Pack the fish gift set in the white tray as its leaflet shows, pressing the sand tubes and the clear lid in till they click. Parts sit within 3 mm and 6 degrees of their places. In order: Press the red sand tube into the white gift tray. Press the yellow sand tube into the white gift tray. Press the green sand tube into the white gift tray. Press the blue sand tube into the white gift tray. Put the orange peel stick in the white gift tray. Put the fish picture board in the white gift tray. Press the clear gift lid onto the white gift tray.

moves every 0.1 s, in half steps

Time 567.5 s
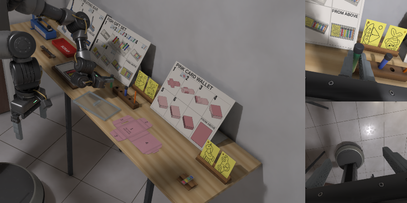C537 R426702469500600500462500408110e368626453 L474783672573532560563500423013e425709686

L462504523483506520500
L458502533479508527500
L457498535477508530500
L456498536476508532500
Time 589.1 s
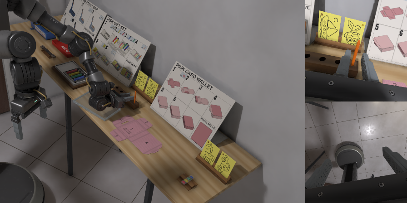C537 R426702470500600500462500408110e368626453 L505785640575519563564500423023e436717643

L528506520
L526506519
L519504514
L513502510
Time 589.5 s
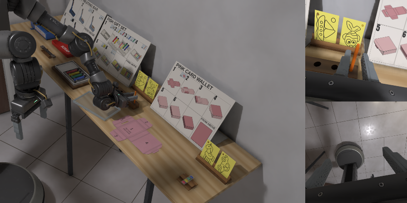C537 R426702470500600500462500408110e368626453 L510786643575519563564500424023e436716641

hold
hold
hold
L500500500500500500476
hold
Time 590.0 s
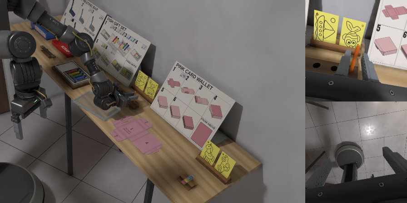C537 R426702470500600500462500408110e368626453 L510786644575519563564500423022e436716640

hold
hold
hold
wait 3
L500484500
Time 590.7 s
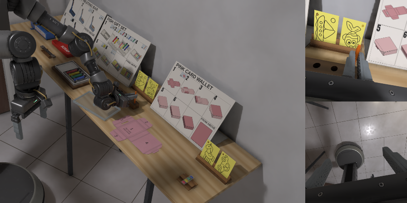C537 R426702470500600500462500408110e368626453 L510786644575519563564500424006e436716640

L498470499
L495458497
L488458493
L476468482
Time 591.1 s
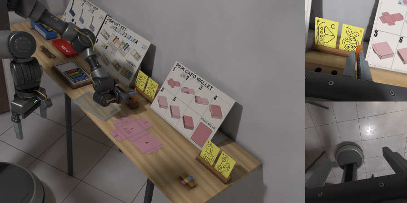C537 R426702470500600500462500408110e368626453 L509780643575519563564500423006e438712646

L464482478499500502500
L457494483495502504500
L454498498491504506500
L453502518485506512500
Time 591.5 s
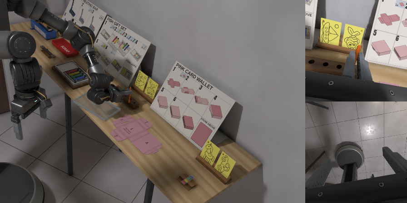C537 R426702469500600500462500408110e368626453 L503777639575522562564500423006e436714654

L451504538481508519500
L447506552478512524500
L441508557474514526500
L437512560473514528500
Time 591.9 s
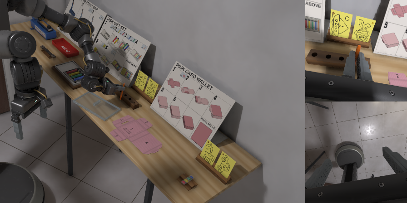C537 R426702470500600500462500408110e368626453 L491778648575542551557497418006e431710675

L438512558475514529500e485436597
L437514560477514530500e490416585
L437514560476512532500
L432518561476508535500
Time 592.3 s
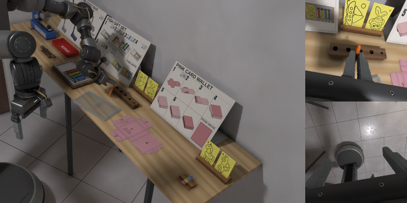C537 R426702469500600500462500408110e368626453 L479781659569563536551493414006e428696692

L427518561477508537500
L424516559477504537500
L425514557479502538500
L427516553480498537500
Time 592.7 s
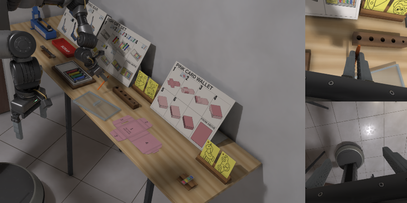C537 R426702470500600500462500408110e368626453 L465784671552583523550493414006e419684707

L428516552481494538500
L426518551481490538500
L427516549483490539500
L427516549482490536500
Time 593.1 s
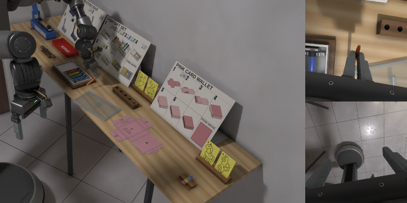C537 R426702469500600500462500408110e368626453 L451787681528595514556495417006e411678715

L431516547481488535500
L436516543482488533500
L441516539484490530500
L453518530488492523500
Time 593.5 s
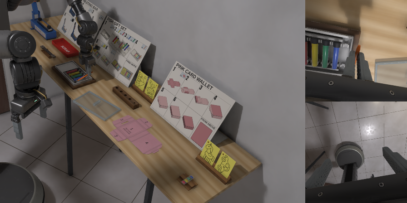C537 R426702470500600500462500408110e368626453 L438790689506600503562499422006e406675718

L468522520491494515500
L484528511
L493528503498500503500
L498520499
